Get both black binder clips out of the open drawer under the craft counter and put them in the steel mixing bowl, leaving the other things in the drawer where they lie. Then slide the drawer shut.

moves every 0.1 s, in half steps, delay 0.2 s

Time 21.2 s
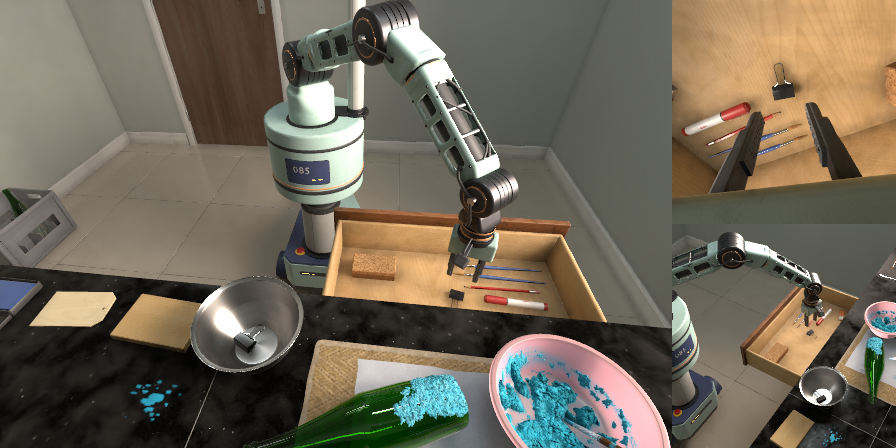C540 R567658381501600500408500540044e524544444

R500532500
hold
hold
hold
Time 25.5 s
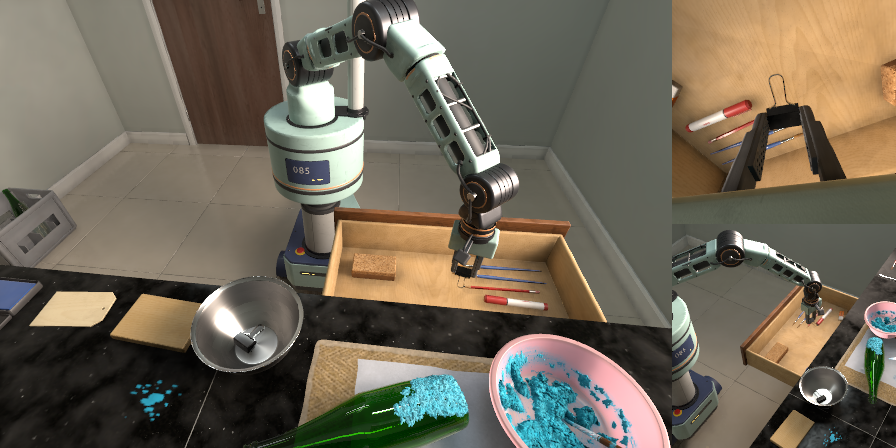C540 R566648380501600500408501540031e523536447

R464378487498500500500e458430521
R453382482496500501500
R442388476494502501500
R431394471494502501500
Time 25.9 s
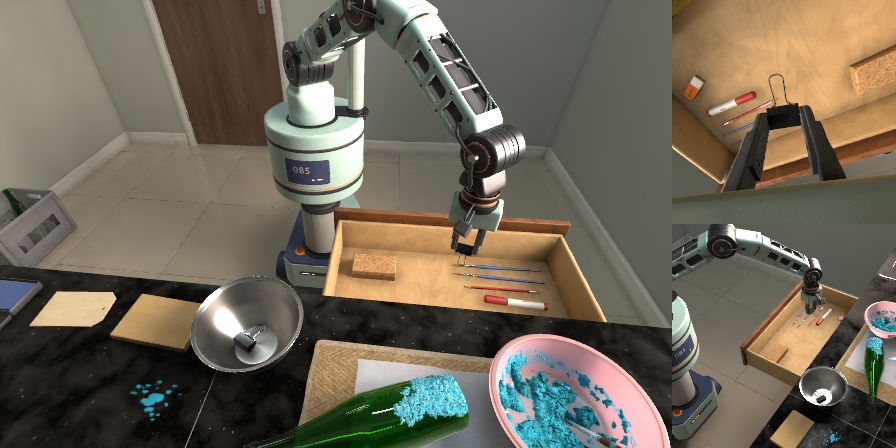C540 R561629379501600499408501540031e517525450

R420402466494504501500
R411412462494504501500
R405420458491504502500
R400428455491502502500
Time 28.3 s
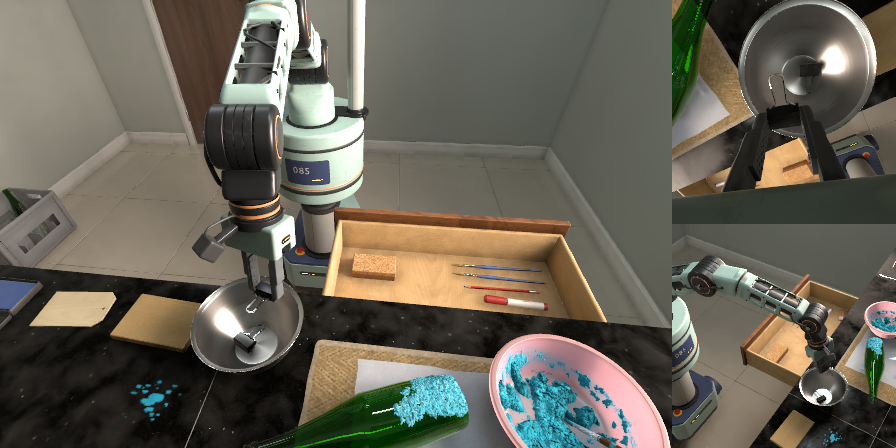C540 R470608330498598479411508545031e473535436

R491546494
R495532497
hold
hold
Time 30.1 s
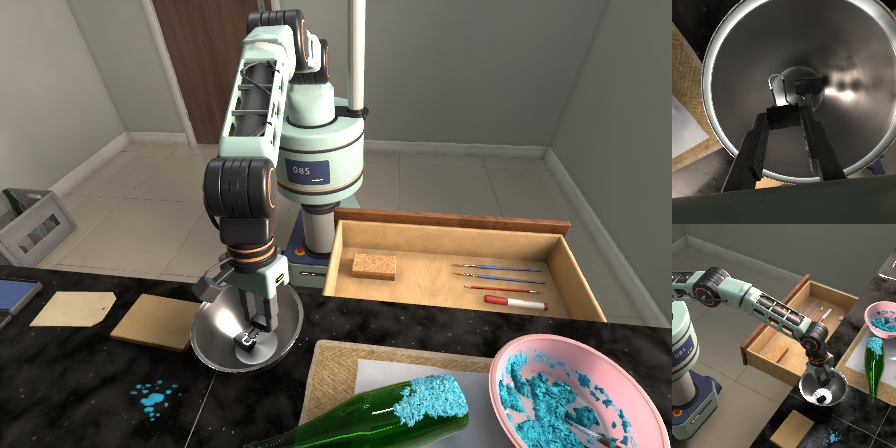C540 R468622329498598478411508545031e472541433

R501512502
R501512502
R501514502
R501514504
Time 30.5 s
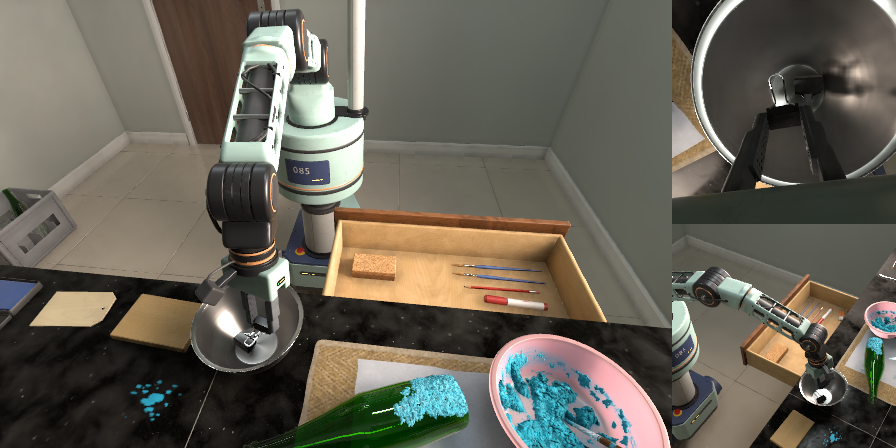C540 R468624329498598478411508545031e472541433

R499514504
R499512504
R499512504
R501512504
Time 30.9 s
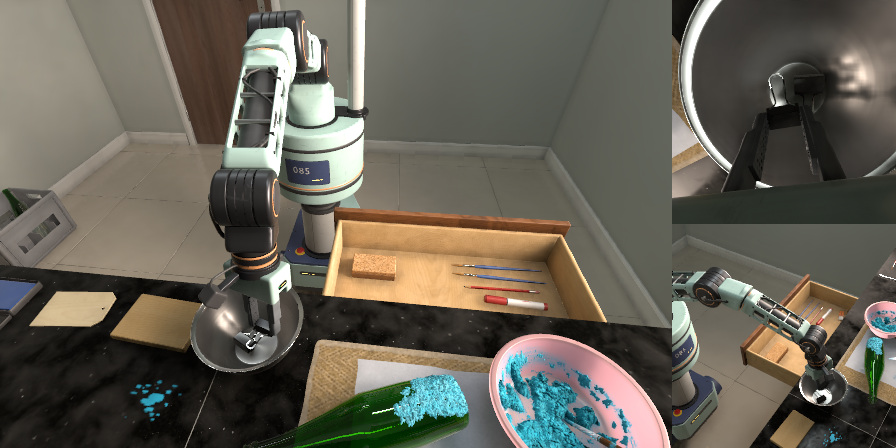C540 R468626330498598478411508545031e472541433

R503512505
R503510503
R501506502
hold
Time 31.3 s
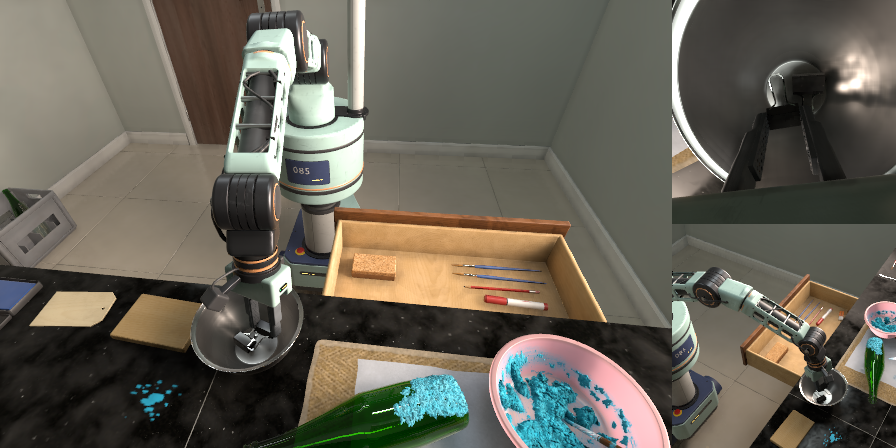C540 R468628330498598478411508545031e472541433

hold
hold
R500498500500500498514
R500498500500500498511
hold
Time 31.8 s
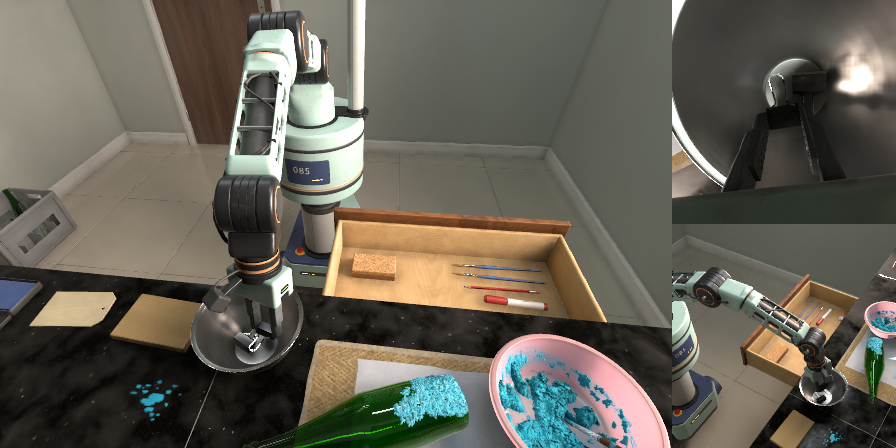C540 R468629330498598478411508545031e472542433

hold
hold
hold
hold
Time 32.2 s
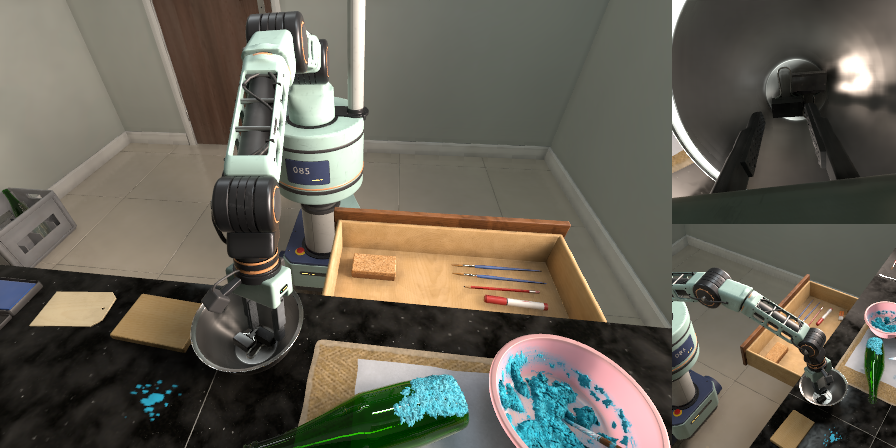C540 R468629330499598479411509545043e472542433

hold
R500494502
R500486502
R501472502
R503460503
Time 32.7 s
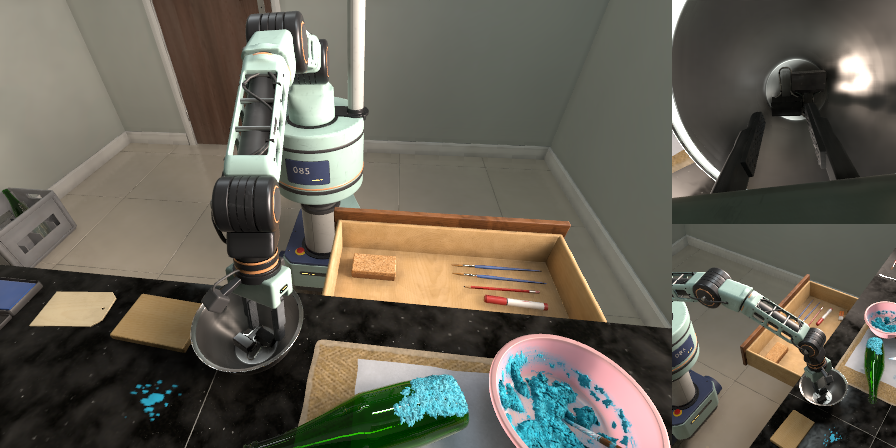C540 R468628330499598479411509545042e472541433

R505444505
R508432508
R515418516
R523410522
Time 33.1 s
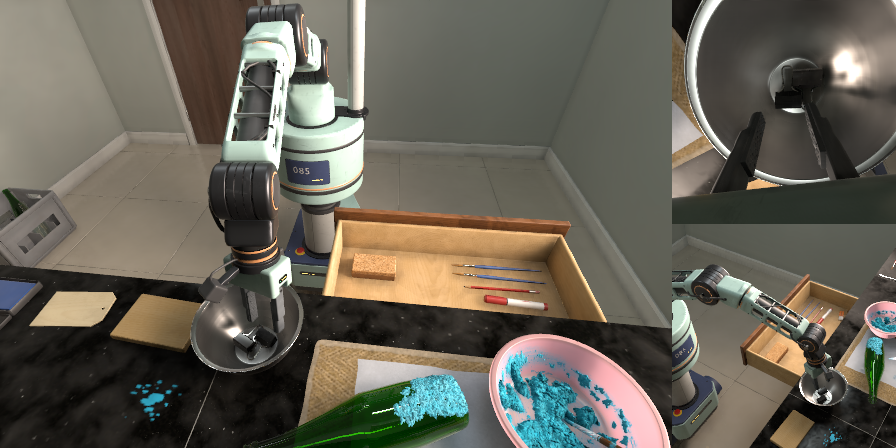C540 R469621331499598478411509545042e472537435

R536406531498500501500
R548406540495498503500
R559414553493496504500
R569424562488494505495
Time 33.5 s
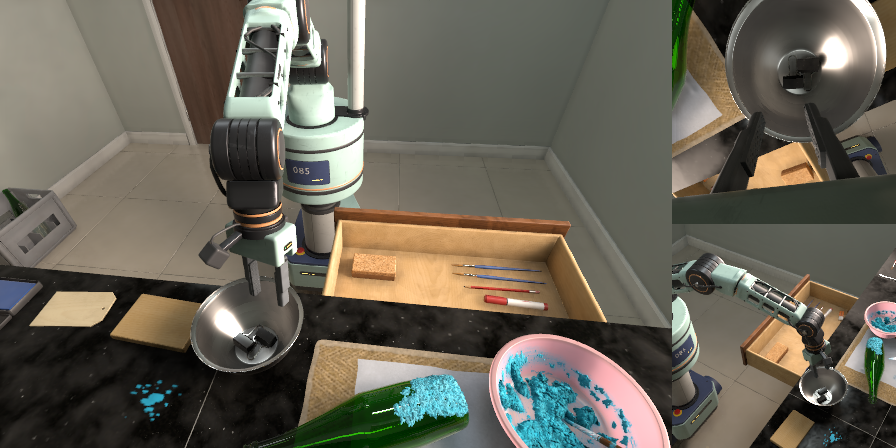C540 R473607335498597478411509545042e475526440

R578440570488494507500
R582452576486494507488
R584464578486494507500
R585472580486494507486
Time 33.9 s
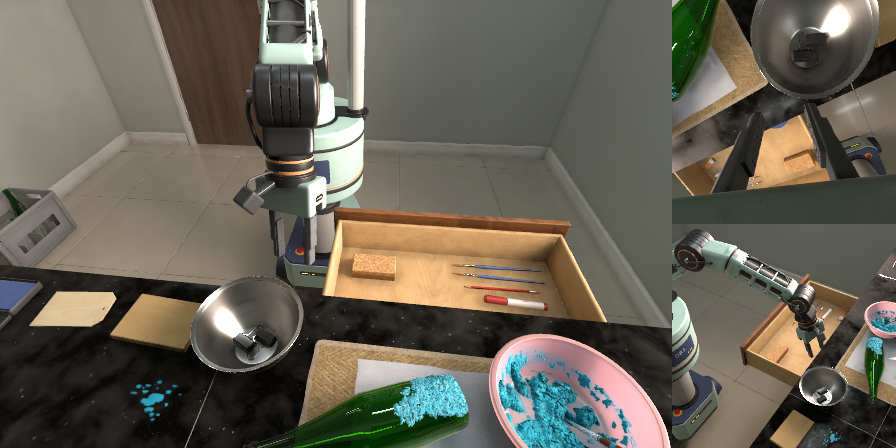C540 R485596345496596471410508542038e482510452

R585480582486492507500
R587486583486492507493
R586492585486492507500
R586496585486494507493
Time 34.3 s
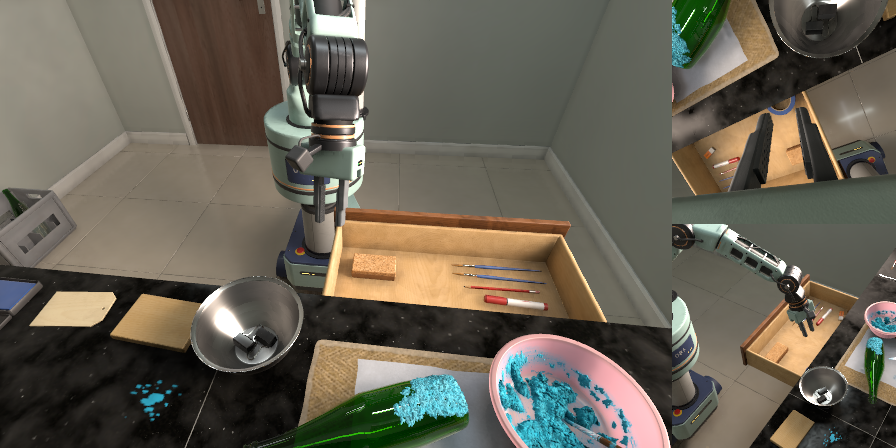C540 R498593357493593463408508538016e489498464

R588500585484494506500
R586504587484494506500
R586508587486492507500
R579510583486494505500e542476564
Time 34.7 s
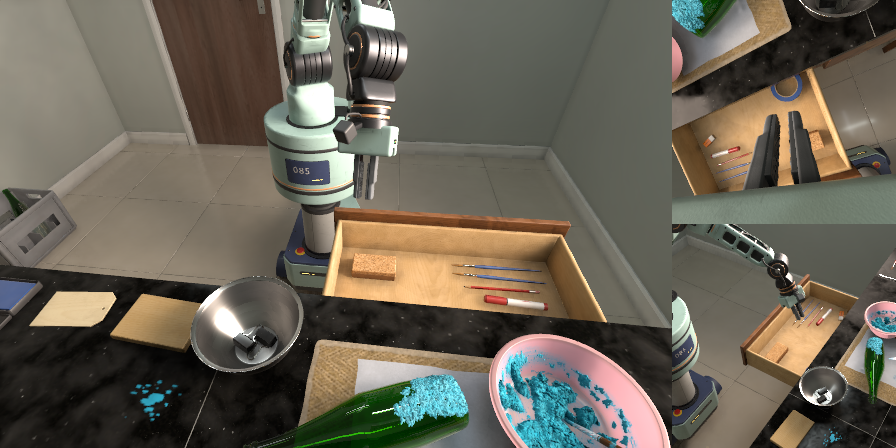C540 R512593370491589455406508534009e498491476

R558508559491496504500e519482540
R533504535495498503503e492488515
R511500513498498501503e472494495
R501500502500500500503e463498485
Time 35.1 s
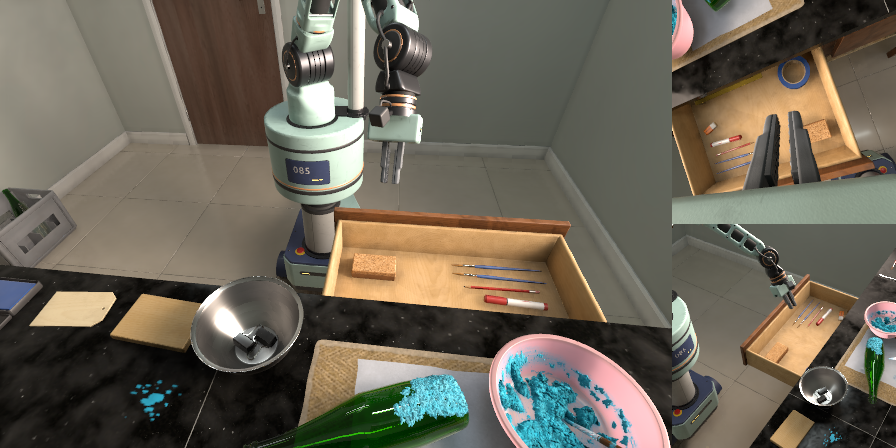C540 R522594381490586450405507530009e502488484

R500500502500500500503e459500482
R500500500500500500497e457500481
Re455502481
Re456502479
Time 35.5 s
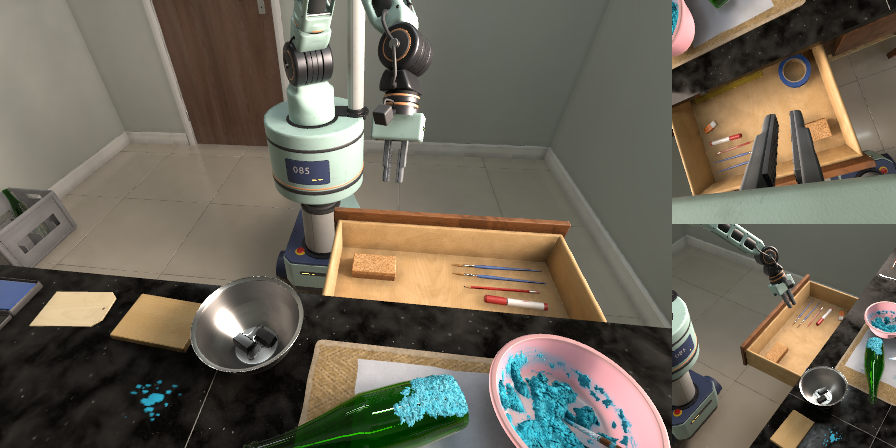C540 R523594381490586450405507530012e496488482

Re456504479
Re454504478
Re452506478
Re452508476
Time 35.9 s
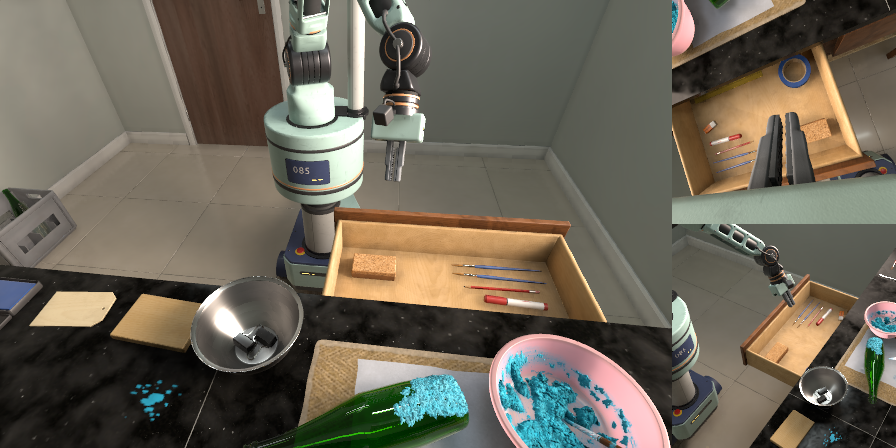C540 R523594381490586450405507530004e490489478

Re450510476
Re449512473
R500498502500500500495e447516473
R516500518498498500500
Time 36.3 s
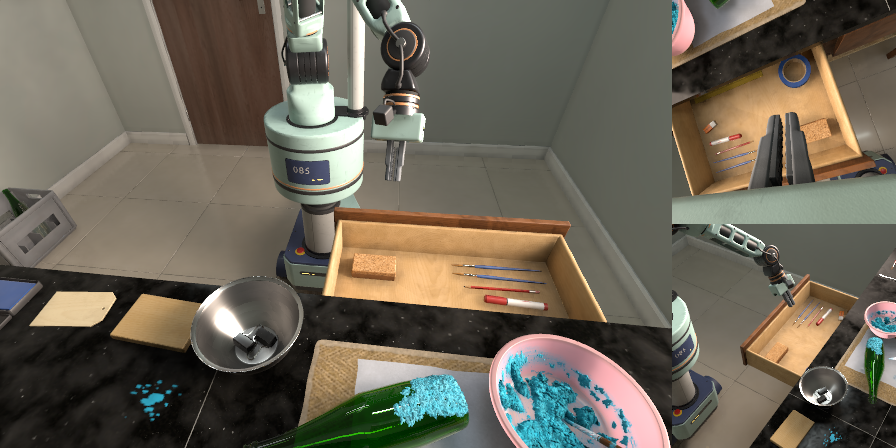C540 R523594381490586450405507530004e482490475

R541506543493496502500e499498504
R564514567488494505500
R577518582486494507500
R578524587484494506500
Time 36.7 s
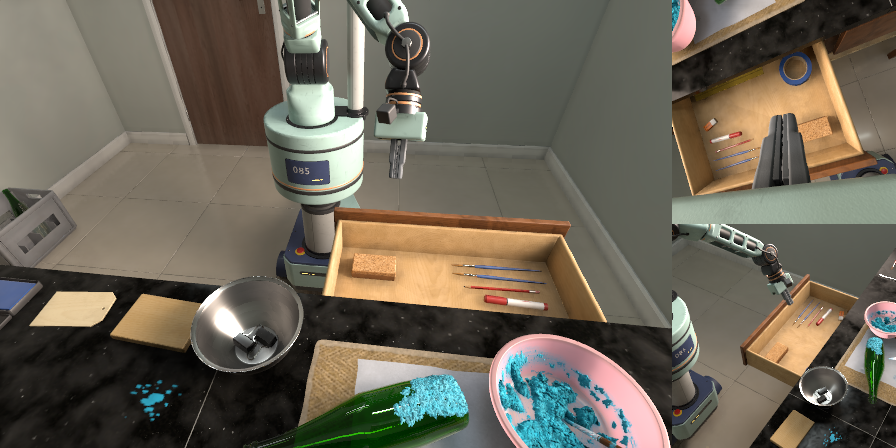C540 R527595386490584447404507529000e480490474

R577528589484494506500
R575532588484492506500
R575536588486492507500
R574540586486492507500e559514496
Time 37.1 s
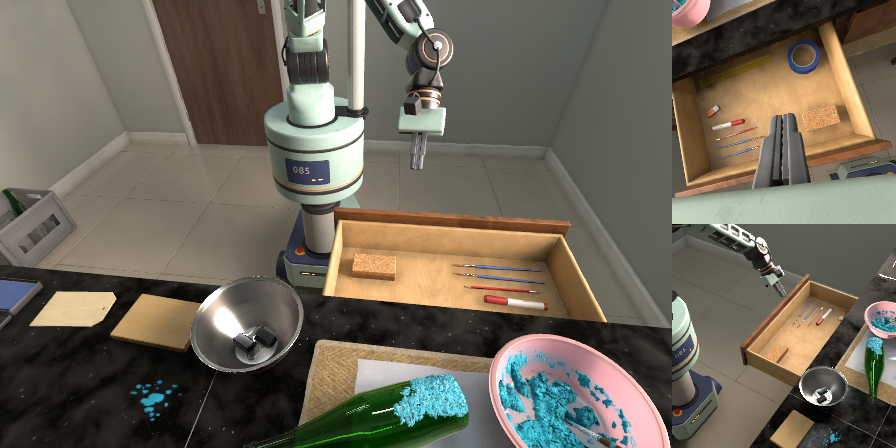C540 R539599399489579440403505525000e489489478

R572544585486494507500
R570550585484494506500
R566556582484494506500
R563562579484492506500
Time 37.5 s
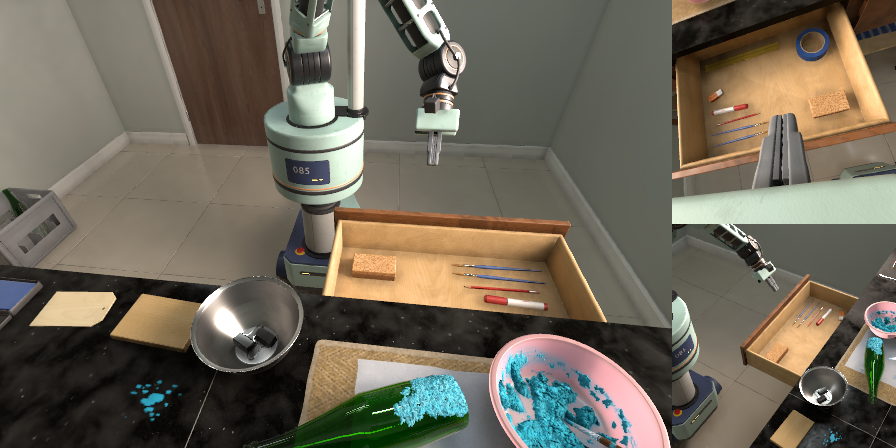C540 R551606413488574434402503521000e499492476

R560570576486492507500
R554578573486492505500e590566462
R551586568486494505500e589578456
R543594560489496503500
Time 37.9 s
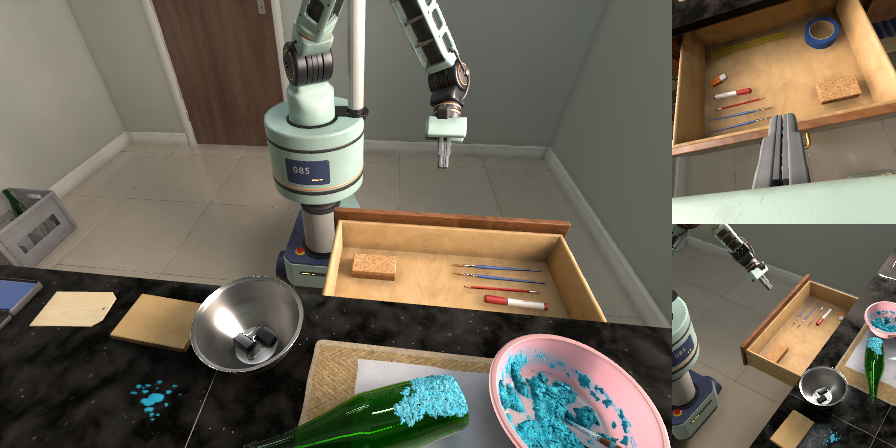C540 R561616425489568427401501517000e512499472

R535600550
R528604538
R519604523
R513600507500498500500
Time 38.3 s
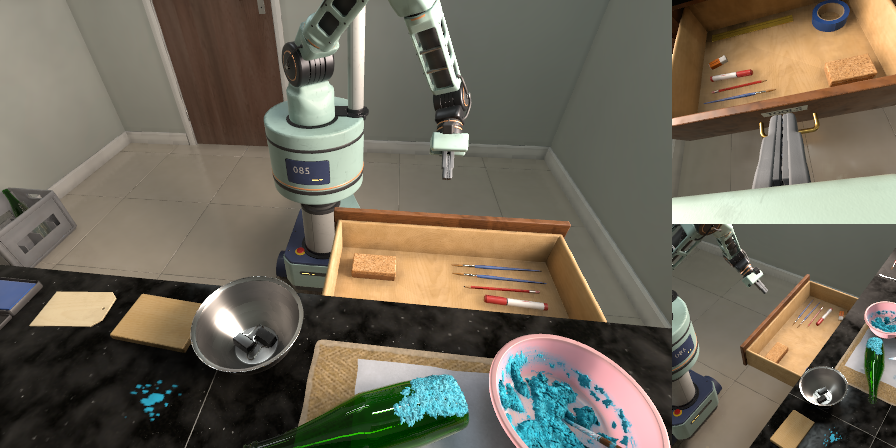C540 R567632433489564424401500515000e526513466

R506590493
R500576482
R498560473
R496540472
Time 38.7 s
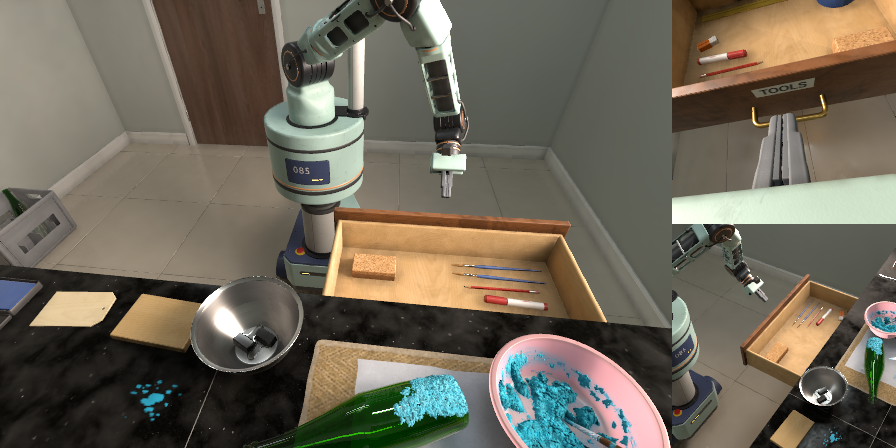C540 R568647433489564424401500514000e534525461

R496524474
R496512485
R498506491
hold
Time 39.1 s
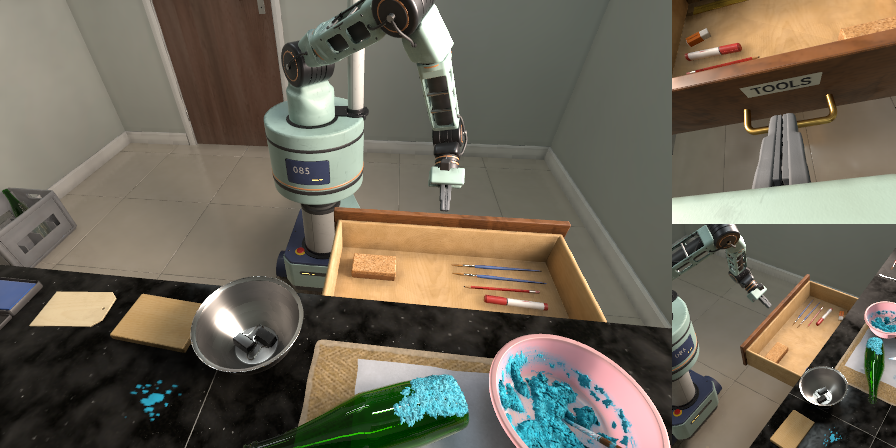C540 R568652429489564424401500514000e534530459

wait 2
R500498500
R499498498
R499498494
R497498485
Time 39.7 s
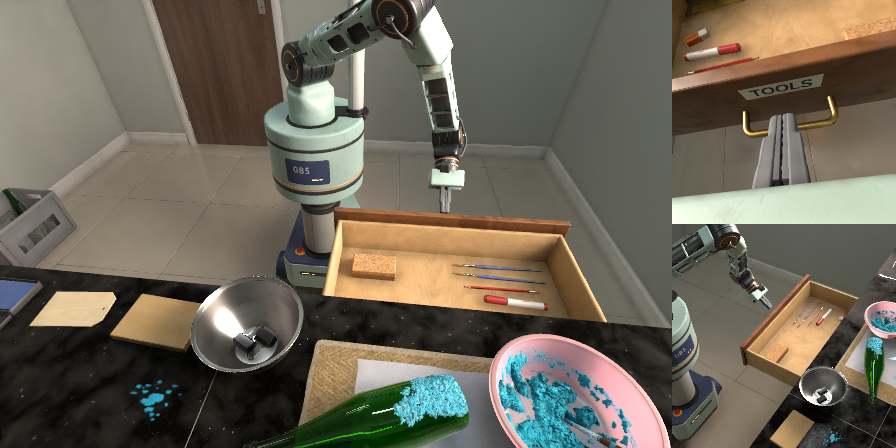C540 R568652428489564424401500514000e534530458

R499500479
R496500474
R496500474
R494498474
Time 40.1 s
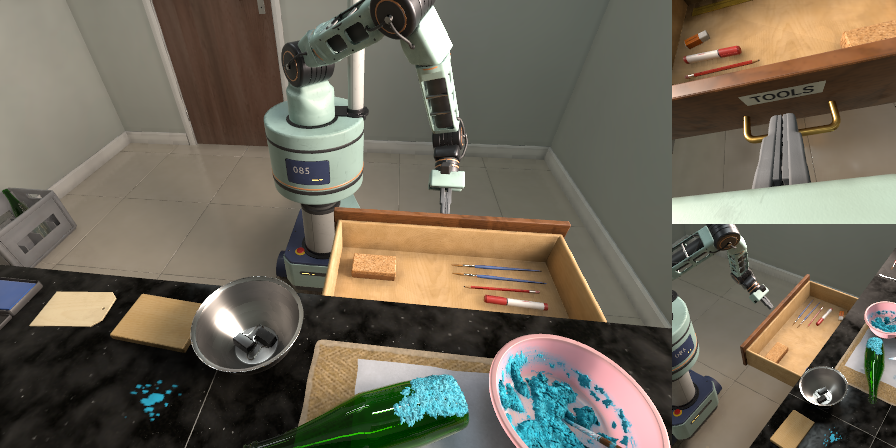C540 R567652426489564424401500514000e533530457

R494498472
R496498472
R496500472
R496500472
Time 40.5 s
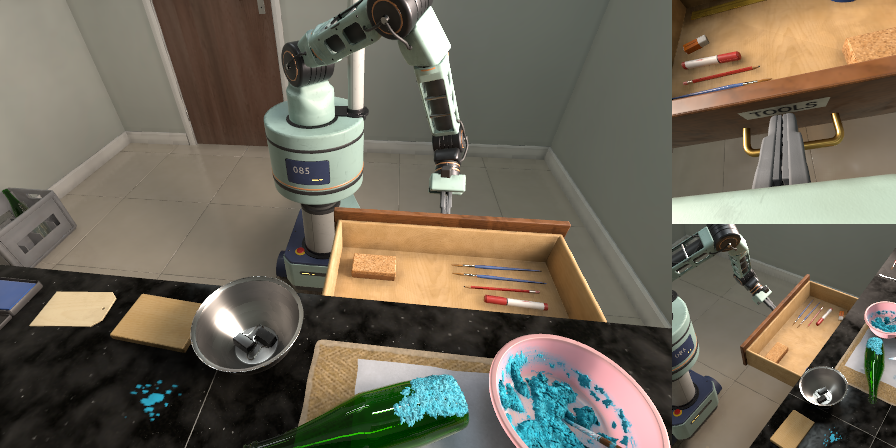C540 R567652421489564424401500514000e531530456

R495500468
R494500464
R494500464
R493500459
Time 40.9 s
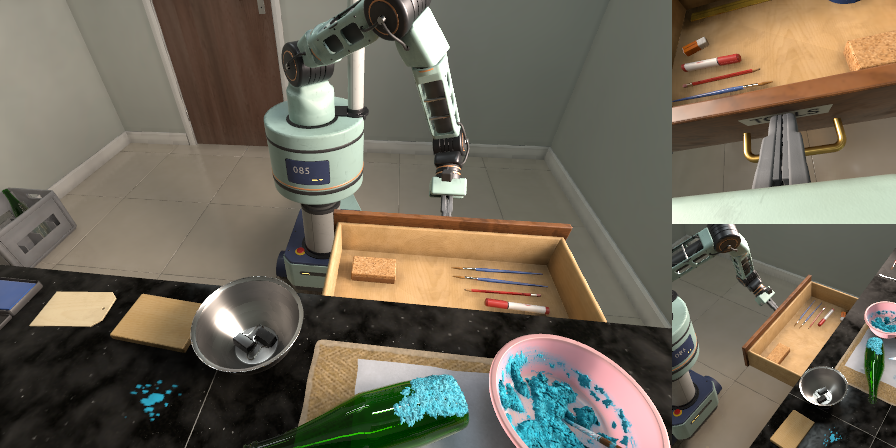C540 R566652417489564424401500514000e530530455

R494500457
R493498453
R491498451
R490498446
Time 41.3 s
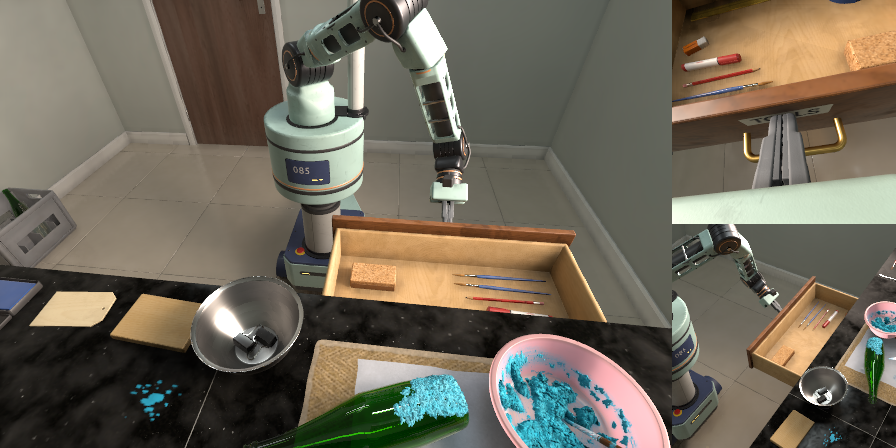C540 R565652411489564424401500514000e528530453

R491498444
R491498442
R491498442
R491498442
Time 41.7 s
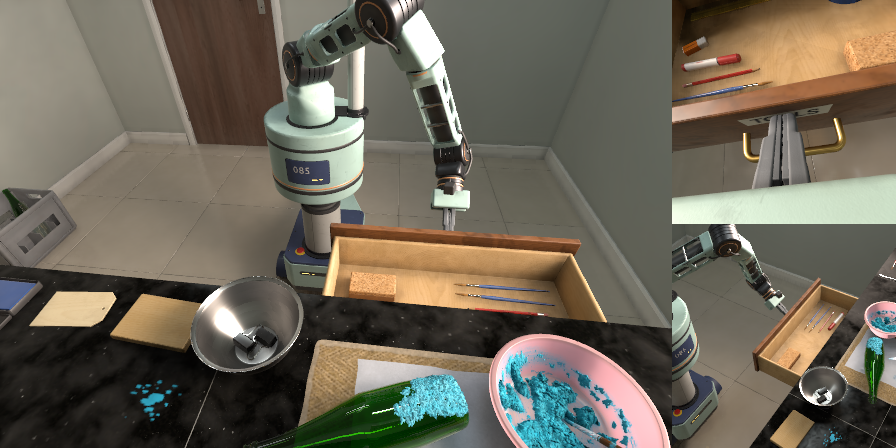C540 R564652402489564424401500514000e525531451

R491500442
R491500442
R491500442
R491500442
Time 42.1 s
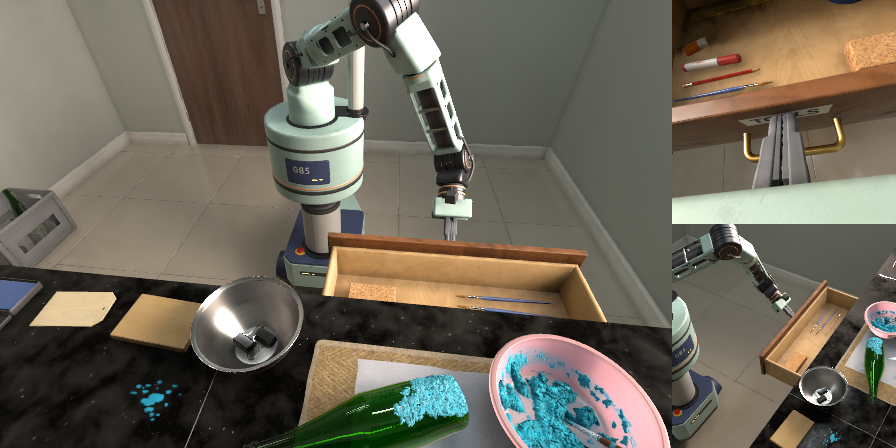C540 R563652394489564424401500514000e523532449

R492498440
R492498440
R491498442
R491498442
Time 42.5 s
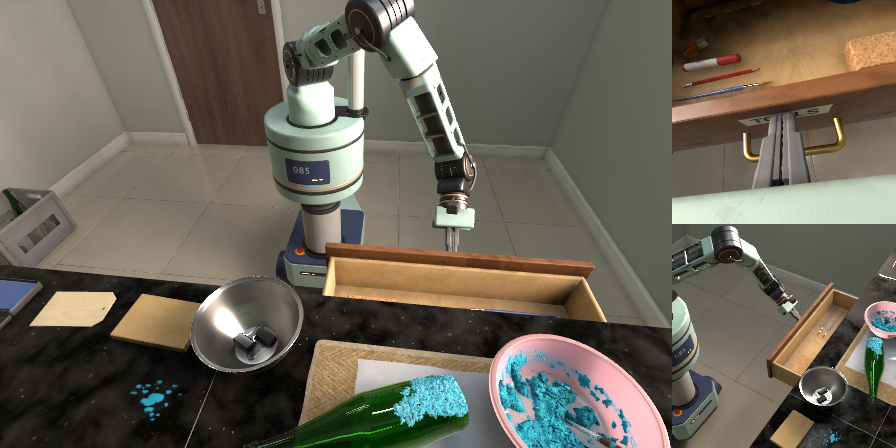C540 R561652385489564424401500514000e520534447

R491500442
R491500442
R491500442
R491500442
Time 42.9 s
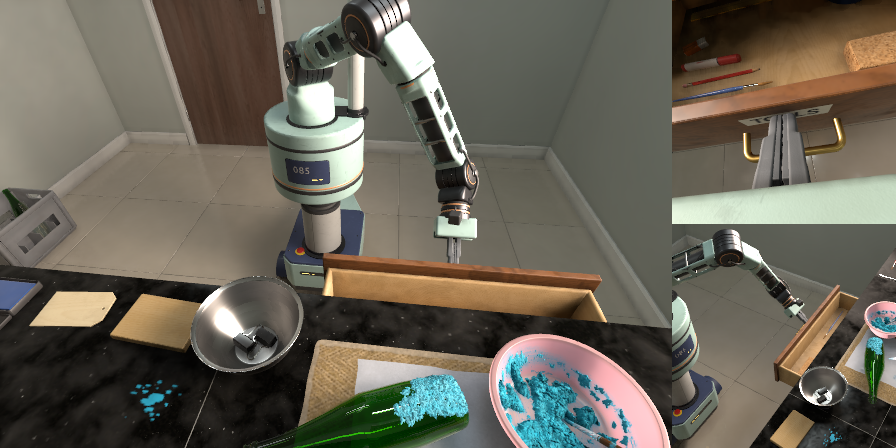C540 R560652376489564424401500514000e518536445

R491500442
R492500440
R491498442
R493498443
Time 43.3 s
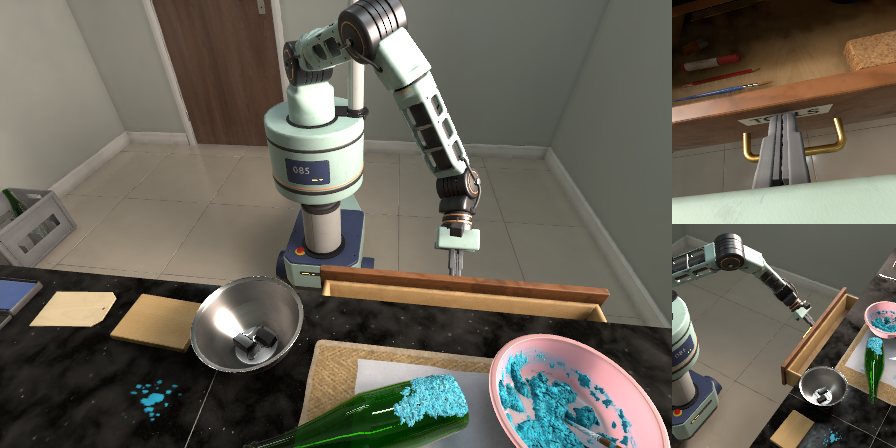C540 R559652367489564424401500514000e517539443

R492498447
R493500451
R492500455
R493498459
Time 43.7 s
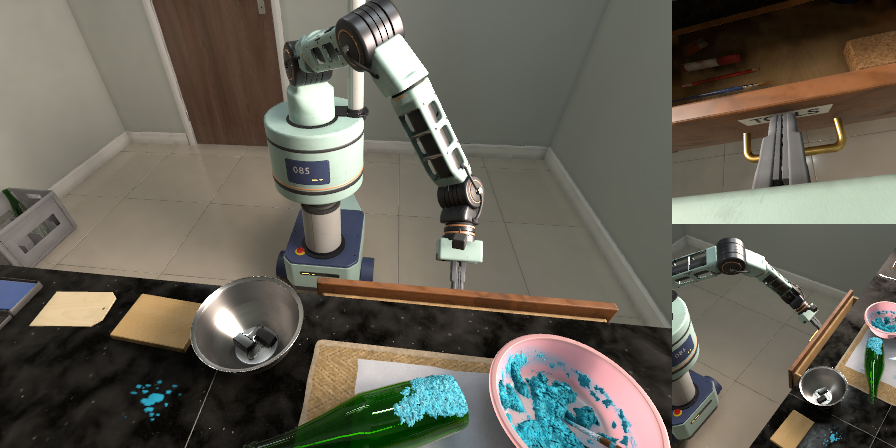C540 R558652358489564424401500514000e515542441

R494498466
R495498470
R496498474
R495498476
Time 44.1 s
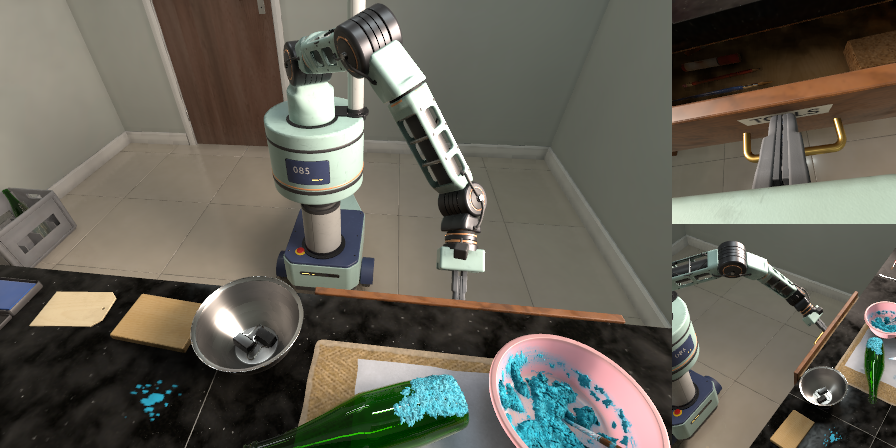C540 R557652352489564424401500514000e514544440

R496500481
R498500483
R499500487
hold
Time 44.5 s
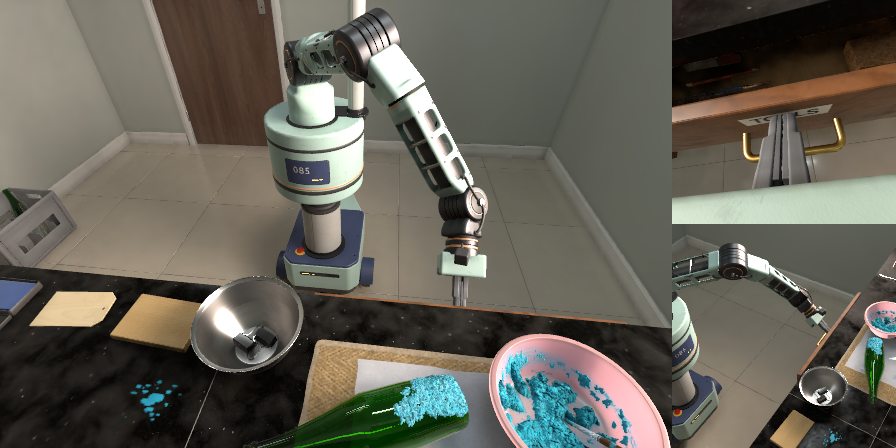C540 R556652349489564424401500514000e514546439

hold
hold
hold
R499500496
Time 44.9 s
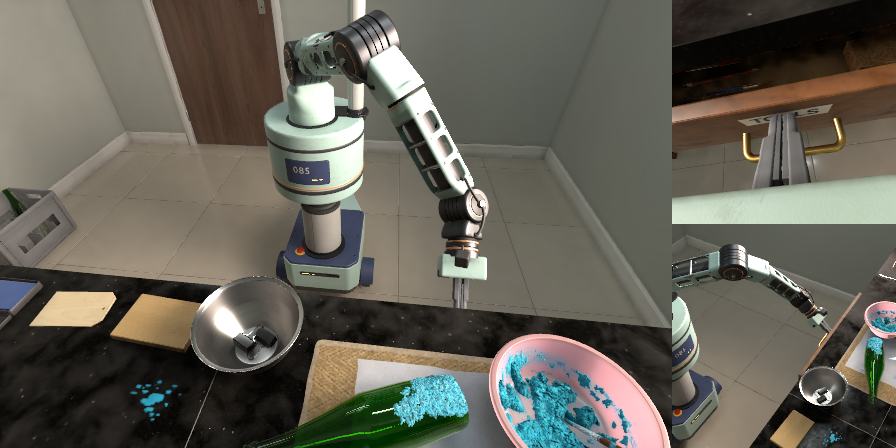C540 R556652348489564424401500514000e514546439

R500500492
R498498489
R499498487
R499498487
R499498487
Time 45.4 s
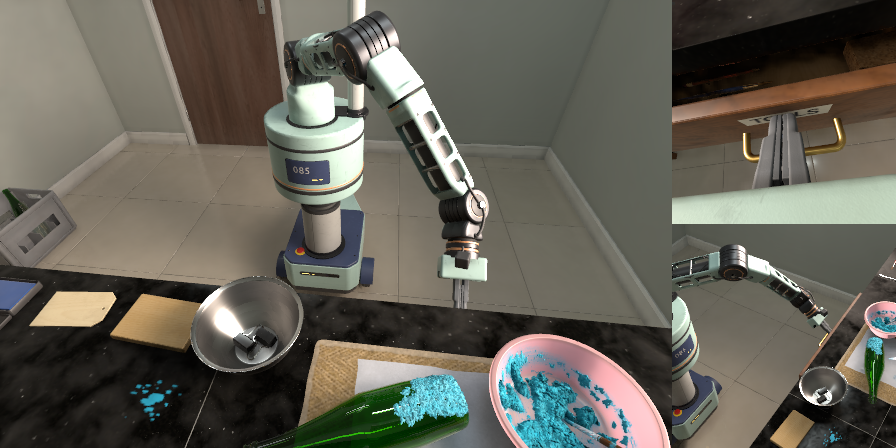C540 R556652347489564424401500514000e514547438

R497498487
R497498487
R497500485
R497500485
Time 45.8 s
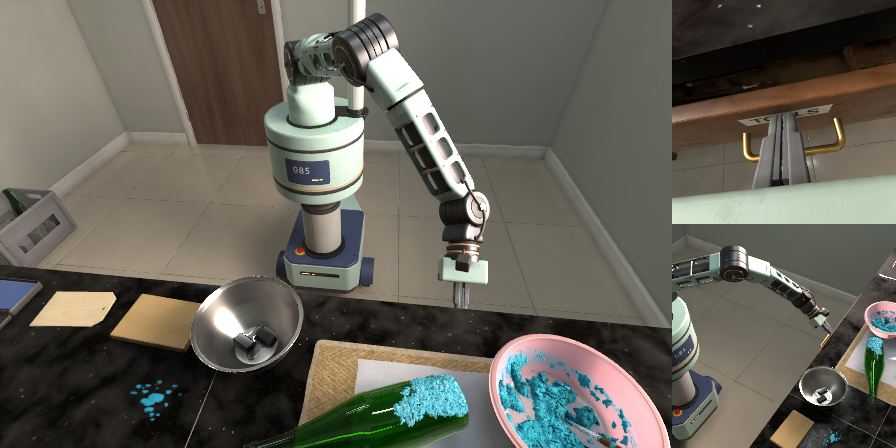C540 R556652345489564424401500514000e514548438

R497500485
R499500487
R499498487
R499498487
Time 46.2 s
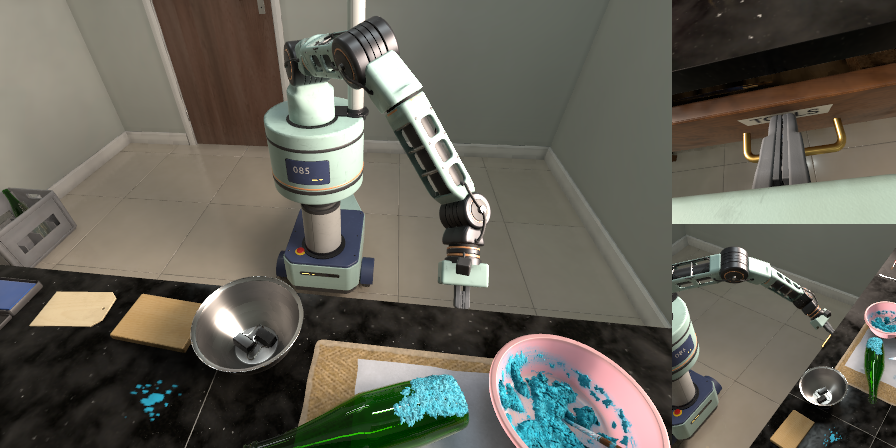C540 R556652343489564424401500514000e513549437

R497498487
R497498487
R497498487
R498498489
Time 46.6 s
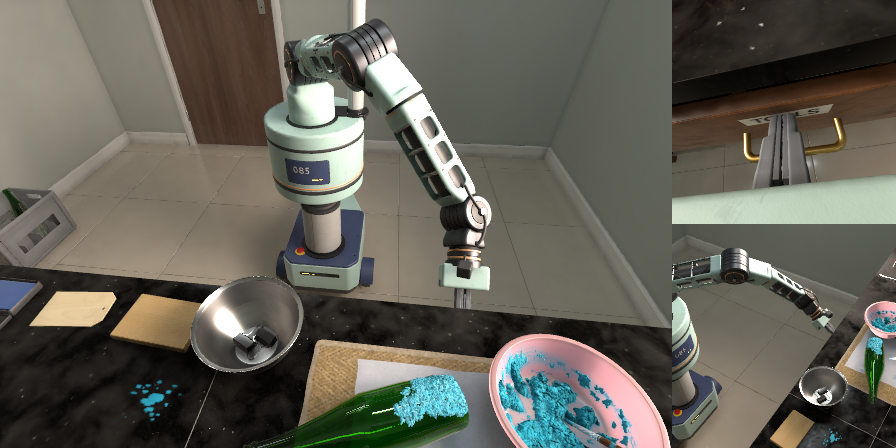C540 R555652341489564424401500514000e513550437

R498498489
R498498489
R498498491
R498498491
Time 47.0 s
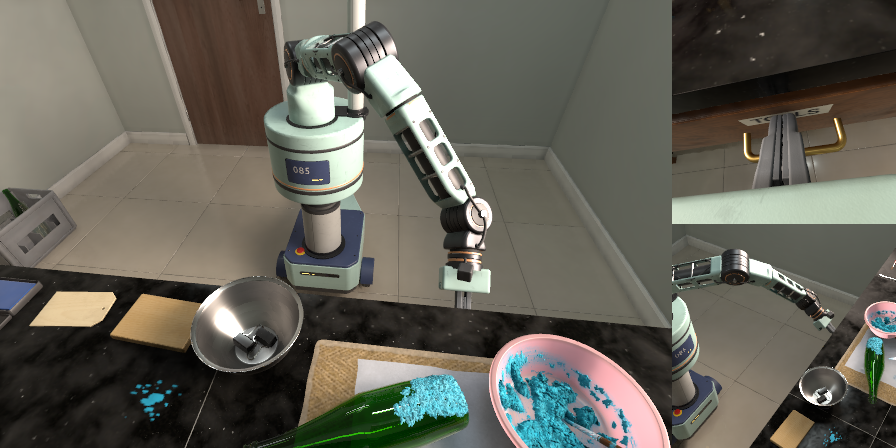C540 R555652340489564424401500514000e513551437

R498498491
R498498491
R497498489
R500500500
